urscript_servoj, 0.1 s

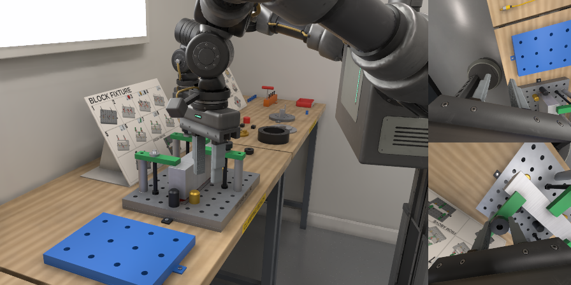R joints 107 28 -116 93 -72 14 115, 561 -244 171, -1 -1 -100, -63 77 0, 37. L joints 123 39 -114 132 -72 17 50, 410 259 241, 0 1 -100, 76 -65 0, 39. Torso joints 804. Base. Camera 302 903 514, 14 -94 -32, -99 -16 3
servoj([1.8688, 0.4845, -2.0214, 1.6270, -1.2564, 0.2485, 2.0048]) # right
rq_move(169) # right
servoj([2.1418, 0.6891, -1.9939, 2.3116, -1.2514, 0.2882, 0.8641]) # left
rq_move(165) # left
set_torso([0.804])
set_base([0.000, 0.000, 0.0000])

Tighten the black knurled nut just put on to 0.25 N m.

servoj([1.8717, 0.4809, -2.0328, 1.6220, -1.2418, 0.2537, 2.4934]) # right
rq_move(198) # right
servoj([2.1406, 0.6893, -1.9946, 2.3085, -1.2515, 0.2880, 0.8609]) # left
set_base([0.000, 0.000, 0.0005])
